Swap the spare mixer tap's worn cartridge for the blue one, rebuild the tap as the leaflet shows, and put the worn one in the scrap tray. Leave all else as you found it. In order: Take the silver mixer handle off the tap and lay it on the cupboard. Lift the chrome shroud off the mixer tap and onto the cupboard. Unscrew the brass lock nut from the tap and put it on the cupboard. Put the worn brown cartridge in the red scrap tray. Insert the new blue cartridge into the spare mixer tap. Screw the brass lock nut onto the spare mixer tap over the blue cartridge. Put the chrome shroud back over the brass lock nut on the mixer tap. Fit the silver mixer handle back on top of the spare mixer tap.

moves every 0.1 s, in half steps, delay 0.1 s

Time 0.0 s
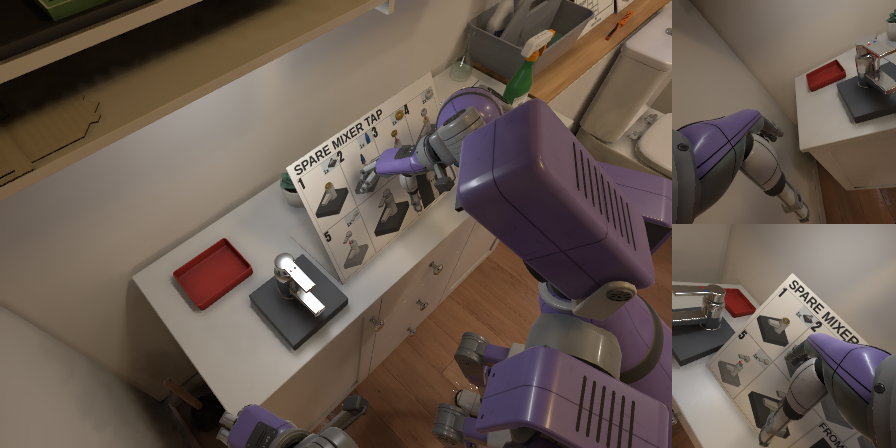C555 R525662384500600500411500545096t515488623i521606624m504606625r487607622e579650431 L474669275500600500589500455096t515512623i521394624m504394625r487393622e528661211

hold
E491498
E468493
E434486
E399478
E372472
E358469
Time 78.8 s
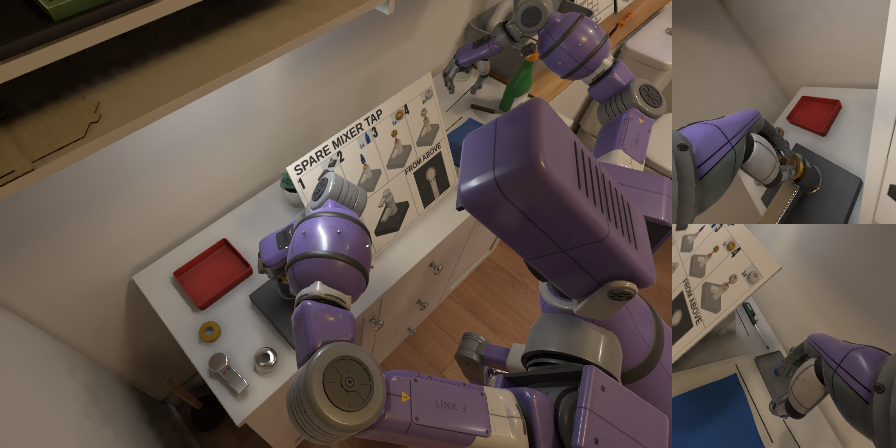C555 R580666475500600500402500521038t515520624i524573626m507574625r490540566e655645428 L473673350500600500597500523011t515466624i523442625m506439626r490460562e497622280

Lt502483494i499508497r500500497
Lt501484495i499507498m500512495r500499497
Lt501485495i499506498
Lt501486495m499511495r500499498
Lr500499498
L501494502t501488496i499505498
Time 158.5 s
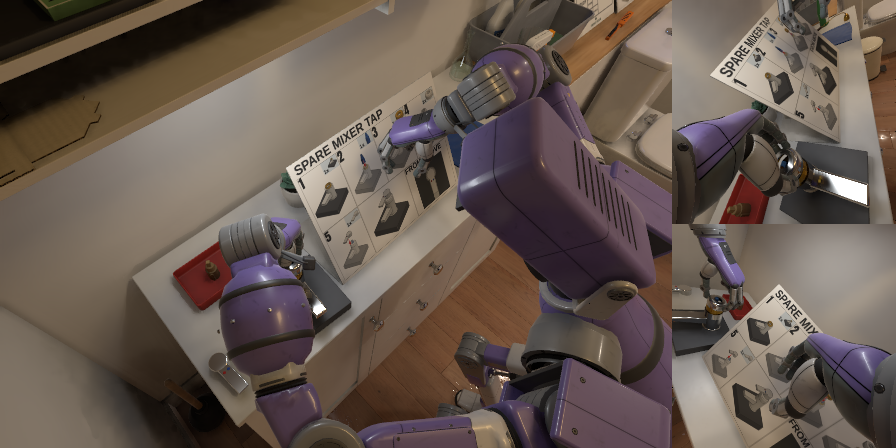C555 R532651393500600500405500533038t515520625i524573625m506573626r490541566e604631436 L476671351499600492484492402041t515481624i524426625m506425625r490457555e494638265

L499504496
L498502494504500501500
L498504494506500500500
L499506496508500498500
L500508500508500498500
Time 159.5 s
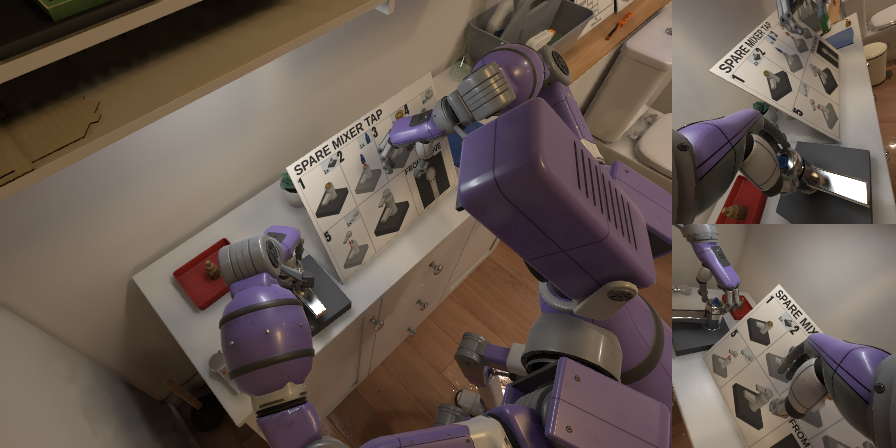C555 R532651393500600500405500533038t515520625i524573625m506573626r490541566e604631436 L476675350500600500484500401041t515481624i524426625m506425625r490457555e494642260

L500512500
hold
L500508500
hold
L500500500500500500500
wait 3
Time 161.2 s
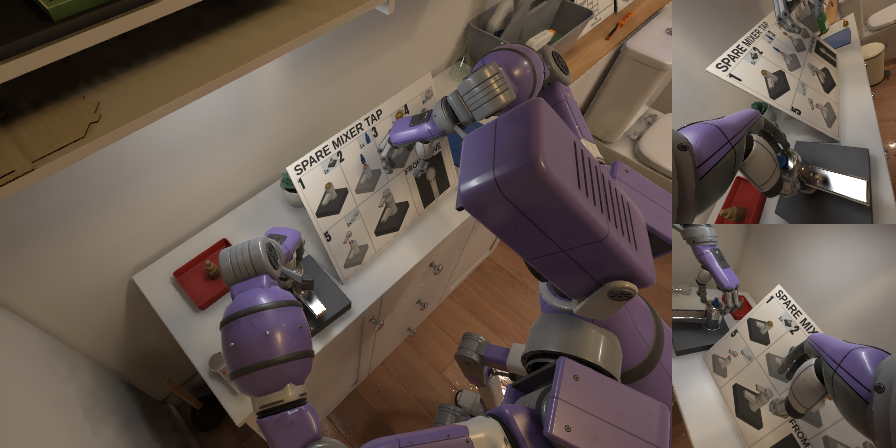C555 R532651393500600500405500533038t515520625i524573625m506573626r490541566e604631436 L476675350500600500482500402046t515484624i524424625m506423625r490457555e494643260

Lt500511500i500490500m500490500r500501505
Li500490500m500491500
Lt500507500r500501505
Lt500502500r500501505
Lr500501505
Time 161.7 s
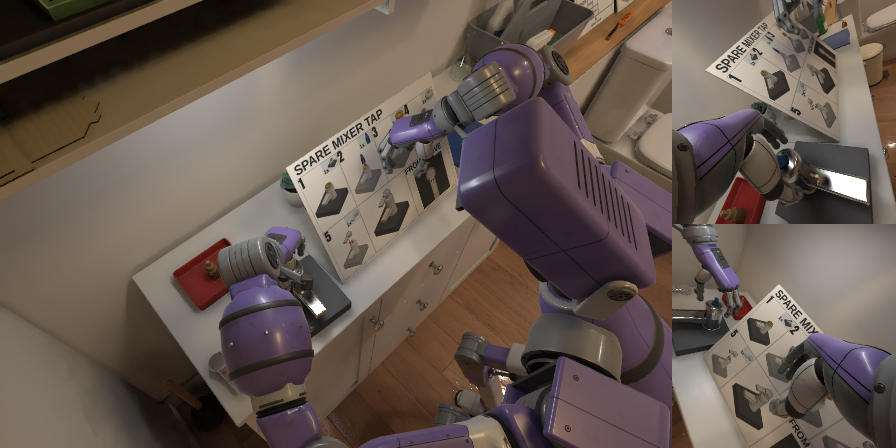C555 R532651393500600500405500533038t515520625i524573625m506573626r490541566e604631436 L476675350500600500482500402067t515495624i524413625m506412625r490459562e494643260

L500492500t500497500i500501500r500501504
L500478500t500490500i500505500m500504499r500501501
L500458500t500497500i500503500m500502500r500500501
L501440502t500494500i500504500m500503500
L491430490t500501500i500501500m500502500
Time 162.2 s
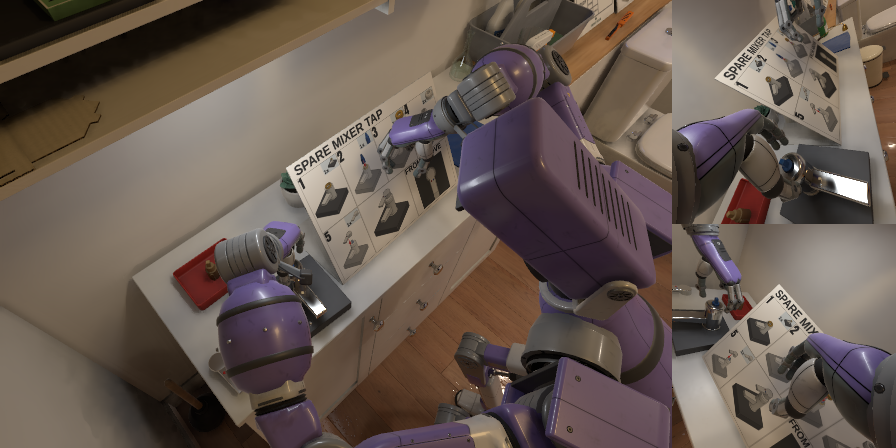C555 R532651393500600500405500533038t515520625i524573625m506573626r490541566e604631436 L476667350500600500482500402058t515489624i524416625m506415625r490460566e494640261

L473434470t500501500
L450452448e504478486
L433480432500502500500e503492481
L426500423e502502479
L423510420e501506481
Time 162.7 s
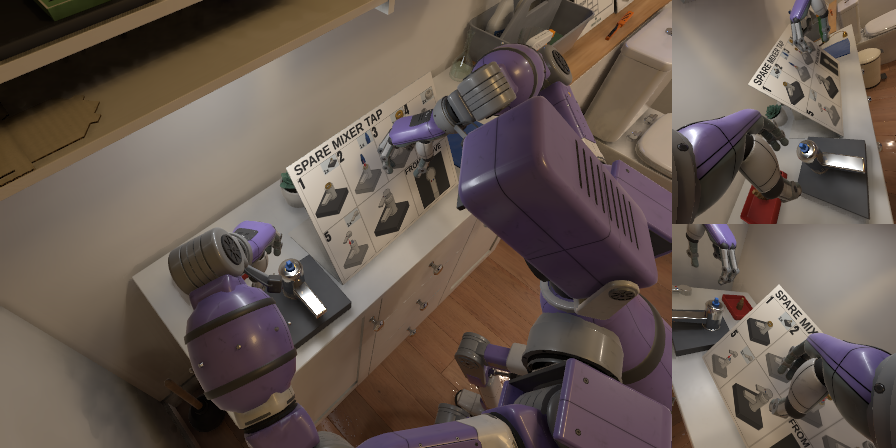C555 R532652393500600500405500533038t515520625i524573625m506573626r490541566e604631436 L463658337500600500481500402058t515489624i524417625m506417625r490459566e495637258

L422510420
L424516422498502501500
L428532427
L437550439
L452570453
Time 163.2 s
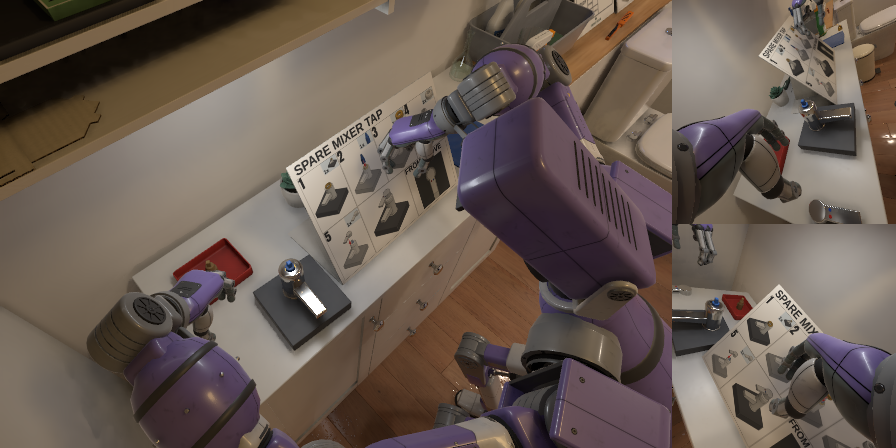C555 R532651393500600500405500533038t515520625i524573625m506573626r490541566e604631436 L444667316500600500480500402058t515489624i524417625m506417625r490459566e495639258

L468580467
L482580482e501532487
L493576491e500528485
L499568498e501528487
L500558500500502500500e504526491
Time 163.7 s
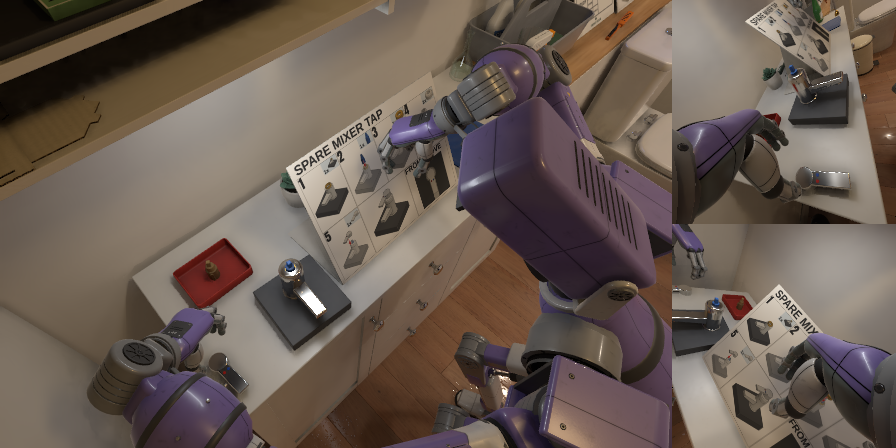C555 R532651393500600500405500533038t515520625i524573625m506573626r490541566e604631436 L441684313500600500480500402058t515489624i524417625m506417625r490459566e495648255

L500544500
L500536500
L500520500
L502510499
hold
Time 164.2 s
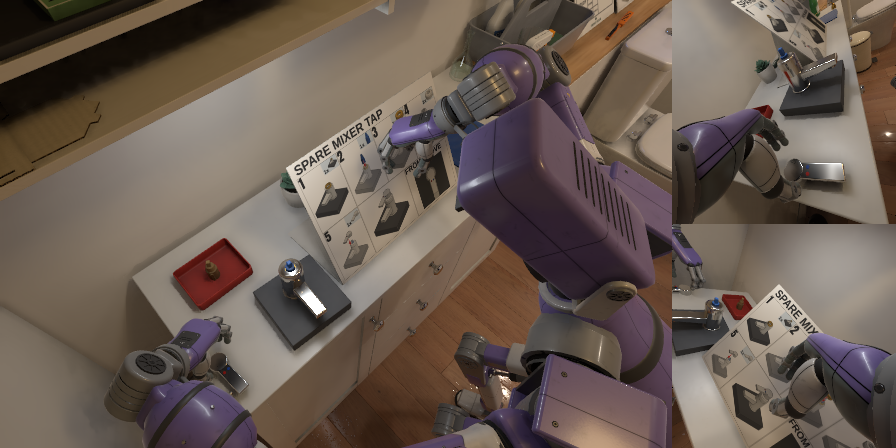C555 R532651393500600500405500533038t515520625i524573625m506573626r490541566e604631436 L441692313500600500479500402058t515489624i524417625m506417625r490459566e495651255

L500500500
hold
L498508501
L496520501
L494530502
L496532501
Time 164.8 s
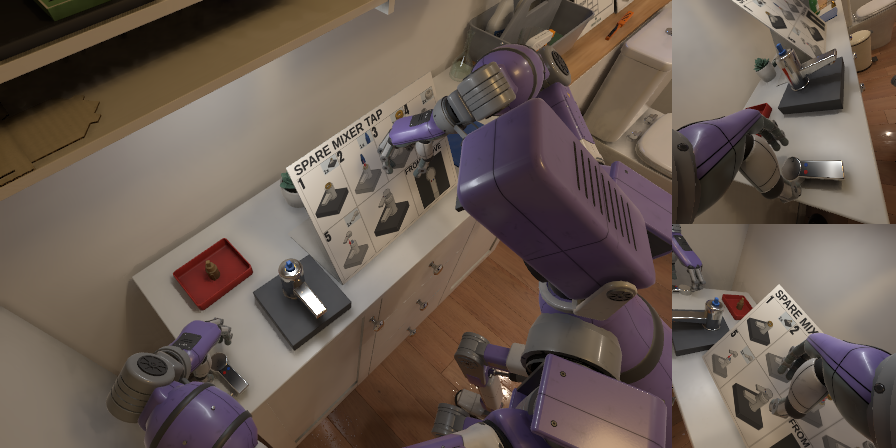C555 R532651393500600500405500533038t515520625i524573625m506573626r490541566e604631436 L440695313500600500479500402058t515489624i524417625m506417625r490459566e495653255

L498530501
L500524500
L500516500
L500508500
hold
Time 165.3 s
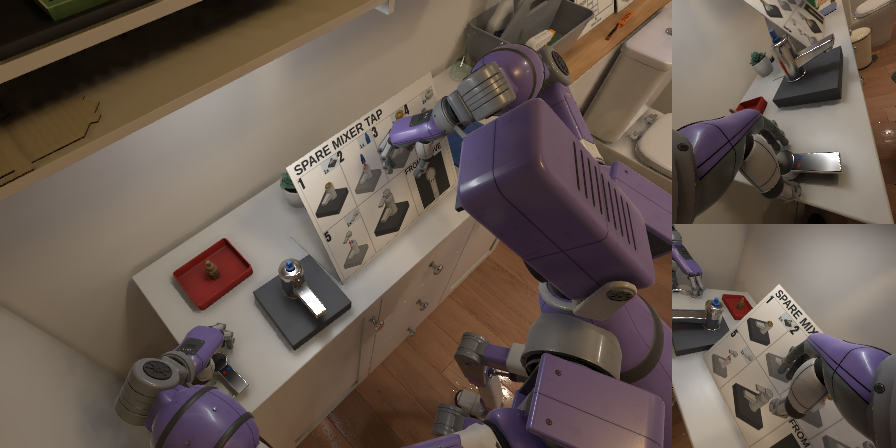C555 R532651393500600500405500533038t515520625i524573625m506573626r490541566e604631436 L440701313500600500479500402058t515489624i524417625m506417625r490459566e495655256

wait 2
Lt500494500i500506500m500505500
Lt500489500i500511500m500511500
Lt500488500i500512500m500512500
Lt500489500i500510500m500511500
Lt501492498i500504499m500503499r500500499
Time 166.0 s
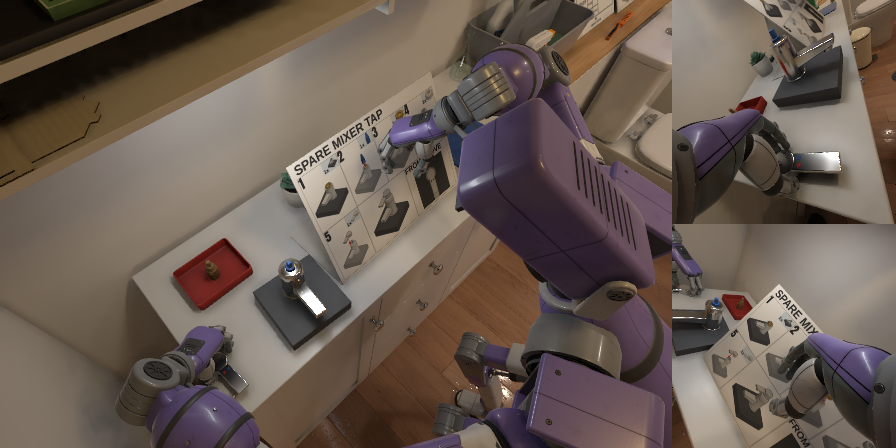C555 R532651393500600500405500533038t515520625i524573625m506573626r490541566e604631436 L440701313500600500479500402036t515479624i524428625m506428625r490459566e495655255

Lt502479494i499509498m500508497r500500497
Lt503466487i498516495m500514494
Lt503467488i498517495m500516494r500500497
Lt503467487i497520494m500518493r500500497
Lt503469489i497519495m499518494
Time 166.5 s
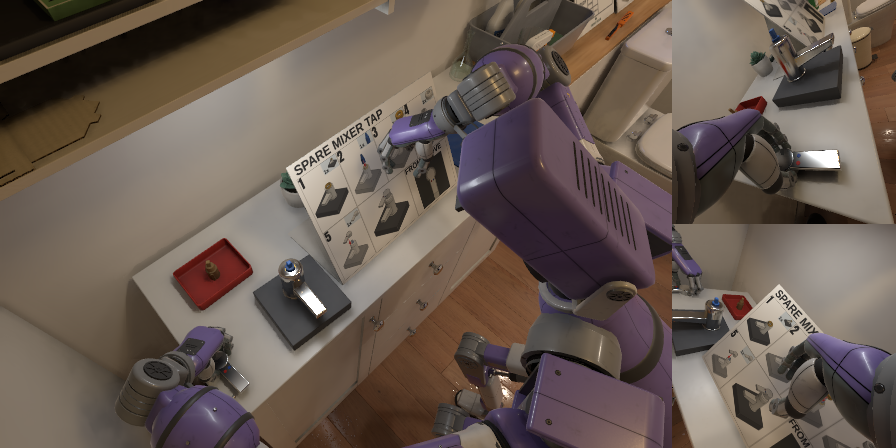C555 R532651393500600500405500533038t515520625i524573625m506573626r490541566e604631436 L440701313500600500479500402030t515474623i524430625m506429624r490459563e495655255

Lt503471490i498517496m499516495r500500497
Lt502473491i498515496m500514495r500499497
Lt502477493i499512497m500511497
L498492501t501482495i498510497m500509497r500499497
L498478501t501484496i499509498m500508498
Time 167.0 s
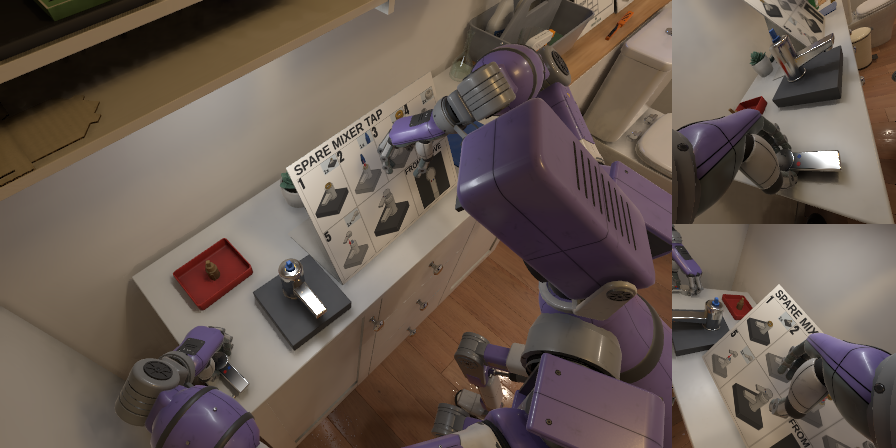C555 R532651393500600500405500533038t515520625i524573625m506573626r490541566e604631436 L440701313500600500479500402030t515475624i524431625m506430625r490458558e495655256

L498458501t501486497i499508498r500499498
L500442500501502502500m500507498
L500424500r500499499e496462507
L500410500500502500500t501483496m500508498e497452513
L503398503500504500500t501482495i498509498e496448522
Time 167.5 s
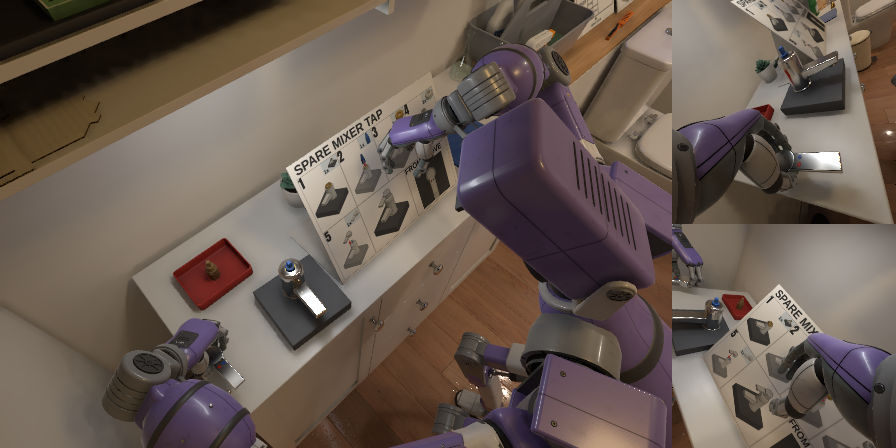C555 R532651393500600500405500533038t515520625i524573625m506573626r490541566e604631436 L439687313499600500478500402031t515476624i524431625m506430625r490457556e494647257

L508396508m500508497e498450523
L521396521500504500500e500450521
L537410535499506498500m500509497
L552430552499508498500
L564452565500508500500t501480495i499510497
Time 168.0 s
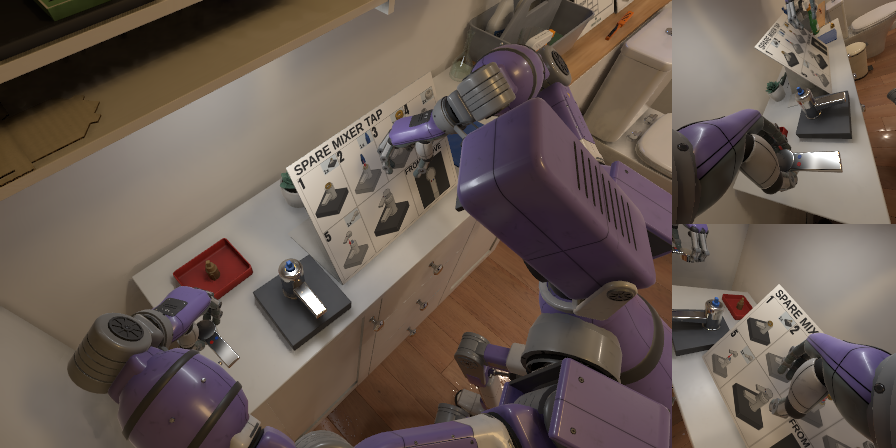C555 R532651393500600500405500533038t515520625i524573625m506573626r490541566e604631436 L445662318500600500474500403031t515476624i524431625m506430625r490457555e494637262

L570474572500508500500
L574488577500508500500e499498504
L569498574499508498500e499496511
L565500569499508498500
L561502562502506499500
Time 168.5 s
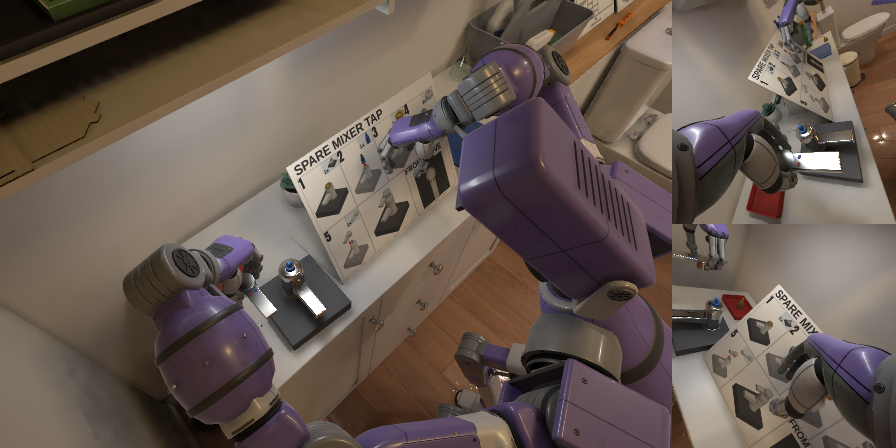C555 R532651393500600500405500533038t515520625i524573625m506573626r490541566e604631436 L462657337500600499467499406031t515476624i524431625m506430625r490457555e494635264

L552504552502506499500
L545508543
L537516537500504500500
L526520526
L514524513
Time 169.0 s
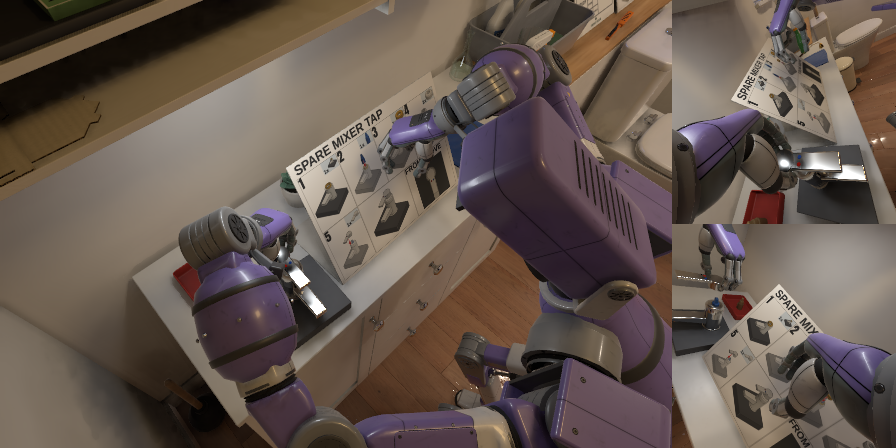C555 R532651393500600500405500533038t515520625i524573625m506573626r490541566e604631436 L474660349499600499463499407031t515476624i524431625m506430625r490457555e494637267

L505518505e500504494
L501510502
hold
hold
hold
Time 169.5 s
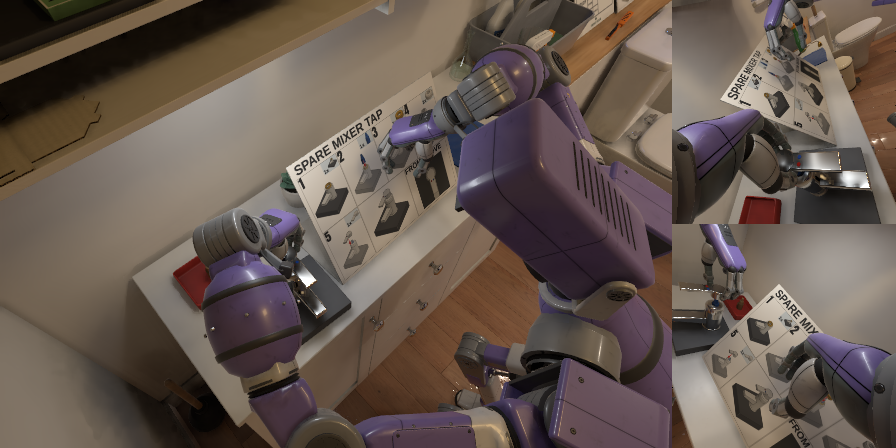C555 R532651393500600500405500533038t515520625i524573625m506573626r490541566e604631436 L475663350499600500463499407031t515476624i524431625m506430625r490457555e493638267

L502500499501504498500
L504502499502506493500
L502506499502506491500
L500510500
L500510500
L499510498
